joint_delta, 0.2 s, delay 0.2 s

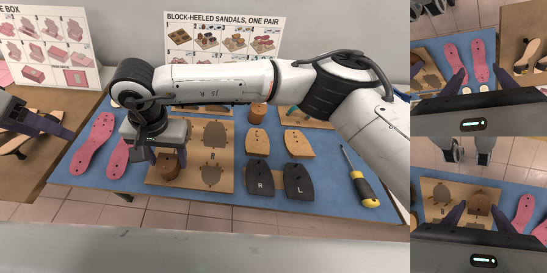R joints 86 -7 -89 90 -94 91 -80, 338 117 57, 0 0 -100, 6 100 0, 78. L joints 128 97 -111 130 89 -92 30, 357 400 148, 27 -1 -96, 6 100 0, 85. Torso joints 359. Head 3 55. Camera 142 3 468, 57 3 -82, 5 -100 0

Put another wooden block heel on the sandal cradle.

R538505540502538535498500
